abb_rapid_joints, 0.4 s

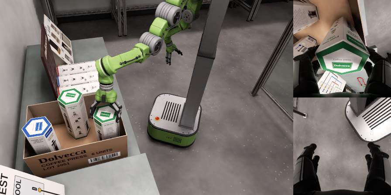R joints 26 -21 17 50 5 -77 -49, 125 -292 631, -39 -10 -92, 52 79 -31, 126, tips 18 -74 147, 18 74 147, -18 74 147, -18 -74 147. L joints 68 45 -5 63 138 108 85, 279 784 991, -3 27 -96, -99 -14 -1, 99, tips 18 58 147, 18 -57 147, -18 -57 147, -18 58 147. Torso joints 841. Base. Camera -63 1390 1821, 17 -68 -72, -96 -29 5
T_ROB_R: MoveAbsJ [26.1,-20.9,17.0,49.6,4.8,-76.7,-48.9], vmax, fine, tool0;
T_ROB_R: g_MoveTo 126.1;
T_ROB_R: Set_thumb [18.4,-73.9,146.7];
T_ROB_R: Set_index [18.4,73.7,146.7];
T_ROB_R: Set_middle [-18.4,73.7,146.7];
T_ROB_R: Set_ring [-18.4,-73.7,146.7];
T_ROB_L: MoveAbsJ [68.3,44.6,-4.9,63.1,138.2,108.0,84.5], vmax, fine, tool0;
T_ROB_L: g_MoveTo 99.2;
T_ROB_L: Set_thumb [17.9,58.3,147.2];
T_ROB_L: Set_index [18.4,-56.9,146.7];
T_ROB_L: Set_middle [-18.4,-57.1,147.0];
T_ROB_L: Set_ring [-18.4,57.9,146.7];
Set_torso [840.8];
Set_base [0.0,0.0,0.0];

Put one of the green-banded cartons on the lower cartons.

T_ROB_R: MoveAbsJ [26.6,-20.7,16.9,49.5,4.6,-76.5,-49.5], vmax, fine, tool0;
T_ROB_R: Set_index [18.4,73.6,146.7];
T_ROB_R: Set_middle [-18.4,73.6,146.7];
T_ROB_R: Set_ring [-18.4,-73.6,146.7];
T_ROB_L: MoveAbsJ [68.4,44.6,-0.5,66.6,131.4,120.8,76.1], vmax, fine, tool0;
T_ROB_L: g_MoveTo 84.3;
T_ROB_L: Set_thumb [17.9,34.2,147.6];
T_ROB_L: Set_index [18.4,-17.6,144.2];
T_ROB_L: Set_middle [-18.4,-17.8,144.4];
T_ROB_L: Set_ring [-18.4,17.7,144.1];
Set_base [-0.1,-0.1,0.0];
